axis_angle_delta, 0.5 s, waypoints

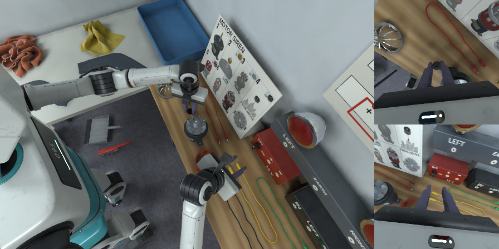R 554 -273 155, 71 -1 -71, -1 -100 0, 36. L 580 32 61, 0 0 -100, 54 -84 0, 25. Camera 315 -327 865, 24 35 -90, 80 -60 -2

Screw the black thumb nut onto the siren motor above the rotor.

right position: 0.0 0.0 0.0
left position: -0.9 -2.4 9.1; rotation: 0.01 0.02 1.00 26.4; gripper: 0.0
